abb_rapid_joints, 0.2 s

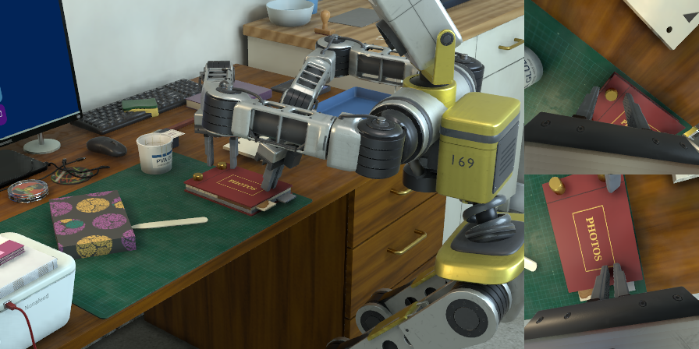R joints 94 -1 -94 104 -106 94 -66, 361 75 41, 34 -5 -94, -15 -99 0, 9. L joints 96 11 -98 70 98 -86 -17, 514 31 44, 0 1 -100, -96 -26 0, 44. Torso joints 228. Base. Camera -524 1561 843, 47 -78 -41, -86 -52 -1
T_ROB_R: MoveAbsJ [93.7,-1.1,-93.8,104.4,-105.8,93.7,-65.9], vmax, fine, tool0;
T_ROB_R: g_MoveTo 9.2;
T_ROB_L: MoveAbsJ [96.3,11.5,-98.2,69.9,98.1,-86.0,-17.1], vmax, fine, tool0;
T_ROB_L: g_MoveTo 44.3;
Set_torso [228.0];
Set_base [0.0,0.0,0.0];

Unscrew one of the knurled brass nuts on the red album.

T_ROB_R: MoveAbsJ [93.4,-1.0,-94.1,104.4,-106.0,93.4,-66.0], vmax, fine, tool0;
T_ROB_R: g_MoveTo 9.6;
T_ROB_L: MoveAbsJ [96.2,11.5,-98.2,70.0,98.0,-85.8,-17.1], vmax, fine, tool0;
Set_base [-0.1,0.0,0.0];
